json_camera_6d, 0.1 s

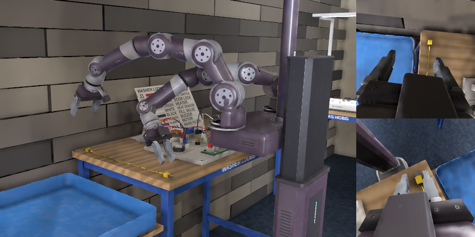R -43 150 1401, 37 84 -39, -83 11 -54, 32. L -389 -32 1552, -39 75 54, 72 -12 69, 85. Base. Camera 479, 1 -98 -20
{"right": {"position": [-0.043, 0.150, 1.401], "rotation": [0.415, -0.528, -0.741, -0.832, 0.111, -0.544], "gripper": 0.032}, "left": {"position": [-0.389, -0.032, 1.552], "rotation": [-0.576, -0.655, 0.489, 0.717, -0.117, 0.687], "gripper": 0.085}, "base": [0.000, 0.000, 0.000]}

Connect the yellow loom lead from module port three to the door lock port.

{"right": {"position": [-0.044, 0.168, 1.403], "rotation": [0.367, -0.610, -0.702, -0.841, 0.105, -0.531], "gripper": 0.037}, "left": {"position": [-0.389, -0.032, 1.552], "rotation": [-0.576, -0.654, 0.490, 0.717, -0.116, 0.688], "gripper": 0.085}, "base": [0.000, 0.000, 0.000]}
